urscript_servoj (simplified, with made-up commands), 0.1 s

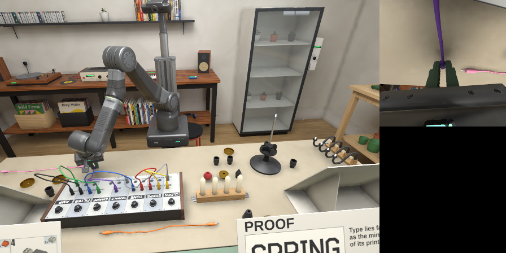R joints 28 54 83 -20 63 -33, 401 -342 37, -40 -13 -91, 30 -95 0, 10. Torso joints 455. Base. Camera 1167 92 668, -87 4 -49, 5 100 -2
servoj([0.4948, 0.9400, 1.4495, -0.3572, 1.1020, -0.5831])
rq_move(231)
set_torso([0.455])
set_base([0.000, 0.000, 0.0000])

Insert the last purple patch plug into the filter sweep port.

servoj([0.5234, 0.8618, 1.4704, -0.1987, 0.9927, -0.6631])
rq_move(255)
set_base([0.000, 0.000, -0.0001])
